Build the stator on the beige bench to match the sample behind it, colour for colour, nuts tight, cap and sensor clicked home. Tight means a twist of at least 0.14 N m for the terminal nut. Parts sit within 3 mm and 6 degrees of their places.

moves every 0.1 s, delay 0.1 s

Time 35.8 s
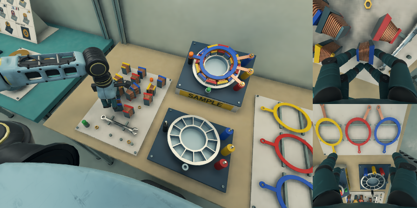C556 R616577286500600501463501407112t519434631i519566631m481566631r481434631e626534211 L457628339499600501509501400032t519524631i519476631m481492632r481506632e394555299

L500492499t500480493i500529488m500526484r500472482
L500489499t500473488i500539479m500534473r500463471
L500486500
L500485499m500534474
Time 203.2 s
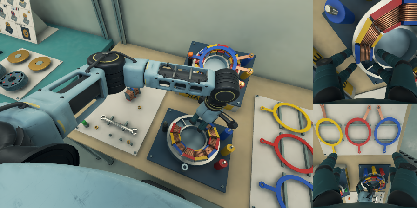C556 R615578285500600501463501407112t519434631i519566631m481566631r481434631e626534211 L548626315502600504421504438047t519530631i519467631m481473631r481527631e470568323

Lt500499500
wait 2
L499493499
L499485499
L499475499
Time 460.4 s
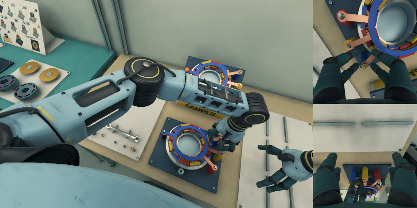C556 R598635276476597511462501408112t519434632i519566631m481566631r481434631e626552201 L564639300495600494427500568026t518521631i519479631m481479631r481521631e493564310

hold
hold
hold
hold
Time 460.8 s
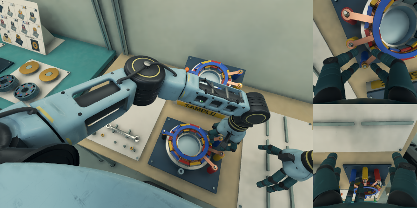C556 R598635276476597511462501408112t519434632i519566631m481566631r481434631e626552201 L565639300495600494424500565026t518521631i519479631m481479631r481521631e494563310

L499500500500499500500t500495500i500505500m500504500r500495500
L499500500500498500500
Lt500494500
Lt500494500i500505500m500504500r500495500
Lt500494500i500505500m500504500r500495500
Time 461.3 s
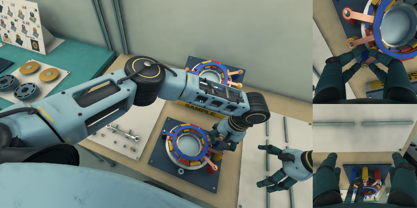C556 R598635276476597511462501408112t519434632i519566631m481566631r481434631e626552201 L565639300495600494423500564015t518515631i519484631m481483631r481516631e494563310

Lt500494500i500505500m500504500
Lt500494500i500505500m500504500r500495500
Lt500494500i500505500m500504500r500501500
Lt500495500i500505500m500499500r500501500
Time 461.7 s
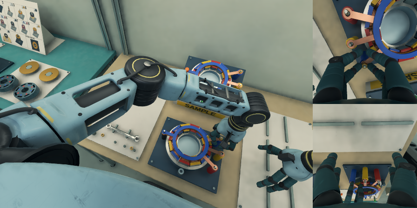C556 R598635276476597511462501408112t519434632i519566631m481566631r481434631e626552201 L565639300495600494423500563002t518508631i519490631m481486631r481513631e494563310

Li500505500
Li500505500
Lt500495497i500506497m500508497r500492497
Lt500489495i500514493m500516494r500484494
L498500500500504499500t500484491i500521487m500524489r500476488
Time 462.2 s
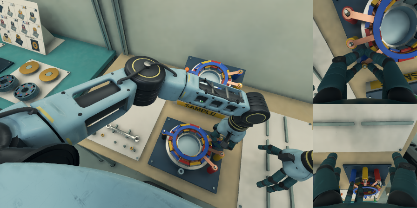C556 R598635276476597511462501408112t519434632i519566631m481566631r481434631e626552201 L565639300495600494423500563000t518505631i519493631m481487630r481512631e494563310

L497499500500508499500t500484491i500523486m500524488r500476487
L497499500500513500500r500476488
L496499501500517500500i500522487
L496500501500520500500
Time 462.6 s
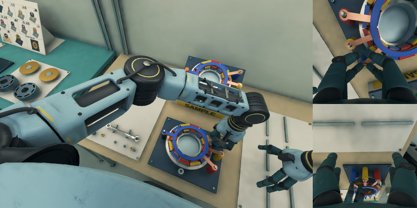C556 R598635276476597511462501408112t519434632i519566631m481566631r481434631e626552201 L564639301495600494430500572000t518503630i519493631m481489630r481512631e494563310

L496500502500522500500
L496500502500522500500
L496499502500522500500
L497499502500522500500
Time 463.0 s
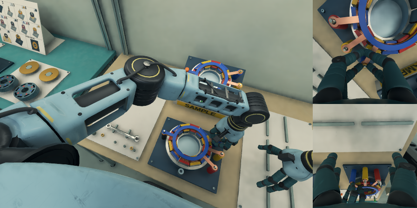C556 R598635276476597511462501408112t519434632i519566631m481566631r481434631e625552201 L564639301493600495449501586000t518503630i519493631m481488630r481512631e493563311

L497499502500521500500
L497500502500519500500
L497500502500516500500e502496499
hold
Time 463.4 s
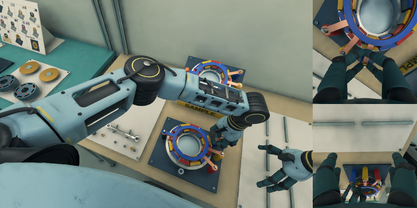C556 R598635276476597511462501408112t519434632i519566631m481566631r481434631e626552201 L563639302493600497468501595000t518503630i519493631m481489630r481512631e494563311

hold
L498499500500502500500
hold
hold
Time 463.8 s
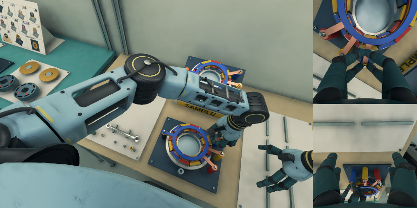C556 R598635276476597511462501408112t519434632i519566631m481566631r481434631e626552201 L563639303492600497473501596000t518503630i519493631m481489630r481511631e494562311

hold
L498500500500504500500
L498501500500508500500
L498501501500513500500
L498501502500516500500
